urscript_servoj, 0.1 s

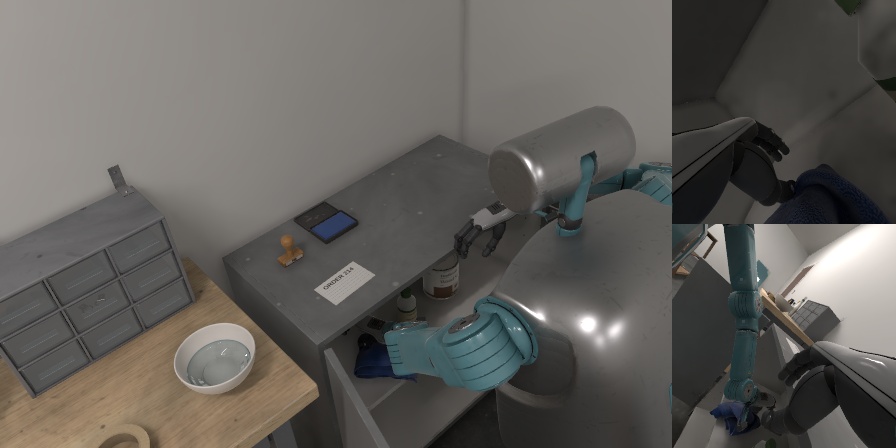R joints 49 63 -39 134 85 -44 -18, 441 -119 806, 13 36 -93, 32 87 38, 48, tips 15 15 124, 21 78 126, 4 79 125. L joints 64 -4 -108 35 -13 -65 127, 663 99 501, 48 19 -85, -80 -29 -52, 38, tips 9 -27 123, 21 -81 125, 4 -81 125. Torso joints 127. Camera -230 709 1735, 66 -44 -61, -63 -77 -12
servoj([0.8475, 1.1019, -0.6868, 2.3409, 1.4801, -0.7709, -0.3101]) # right
rq_move(127) # right
set_thumb([0.015, 0.015, 0.124]) # right
set_index([0.021, 0.078, 0.126]) # right
set_middle([0.004, 0.079, 0.125]) # right
servoj([1.1220, -0.0678, -1.8870, 0.6162, -0.2242, -1.1272, 2.2122]) # left
rq_move(154) # left
set_thumb([0.009, -0.027, 0.123]) # left
set_index([0.021, -0.081, 0.125]) # left
set_middle([0.004, -0.081, 0.125]) # left
set_torso([0.127])

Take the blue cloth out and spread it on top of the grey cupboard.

servoj([0.8478, 1.1012, -0.6873, 2.3393, 1.4804, -0.7714, -0.3113]) # right
rq_move(126) # right
set_thumb([0.015, 0.014, 0.125]) # right
servoj([1.1431, -0.0204, -1.8359, 0.7564, -0.2293, -1.2530, 2.1362]) # left
rq_move(153) # left
